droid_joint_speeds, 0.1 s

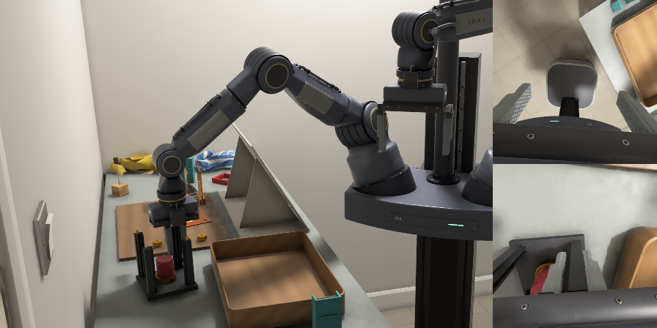R joints 20 48 -35 70 12 54 -95, 469 -549 67, 0 -1 -100, -74 68 0, 20. L joints -37 32 0 75 -16 86 39, 446 2 354, 0 0 -100, 0 -100 0, 110. Torso joints 593. Base. Camera 1642 215 700, -86 -41 -30, -42 91 -6

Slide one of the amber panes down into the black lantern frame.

[-0.06, -0.09, -0.01, 0.21, -0.02, -0.12, 0.00, 1.00, 0.00, 0.00, 0.00, 0.00, 0.00, 0.00, 0.00, 0.00, 0.000, 0.000, 0.000, 0.00]
